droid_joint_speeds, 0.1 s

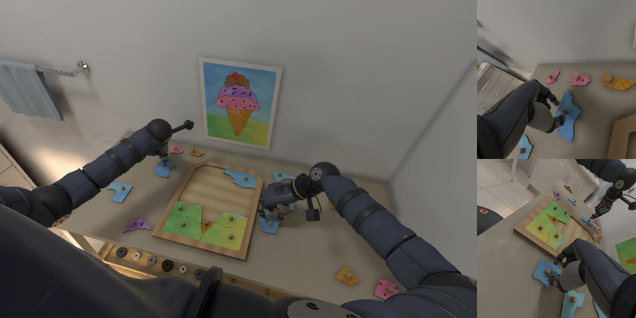R joints 42 48 -59 91 92 -63 -63, 477 -187 47, 0 -1 -100, 1 100 -1, 12, tips 15 28 124, 15 66 126, 6 43 74, -10 40 66, -21 39 59. L joints 34 16 -33 79 -5 -91 74, 620 241 48, 0 0 -100, -64 -76 0, 11, tips 16 -28 124, 15 -66 125, 6 -43 74, -10 -40 66, -21 -39 59. Torso joints 756. Base. Camera 62 -170 656, 71 16 -68, 25 -97 4

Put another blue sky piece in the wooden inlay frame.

[0.00, 0.00, 0.00, 0.00, 0.00, 0.00, 0.00, 0.88, 0.000, 0.000, 0.000, 0.000, 0.000, 0.000, 0.000, 0.000, 0.000, 0.000, 0.000, 0.000, 0.000, 0.000, 0.000, -0.03, -0.02, -0.01, -0.16, -0.03, 0.17, 0.04, 0.89, 0.000, 0.000, 0.000, 0.000, 0.000, 0.000, 0.000, 0.000, 0.000, 0.000, 0.000, 0.000, 0.000, 0.000, 0.000, 0.000, 0.000, 0.000, 0.00]
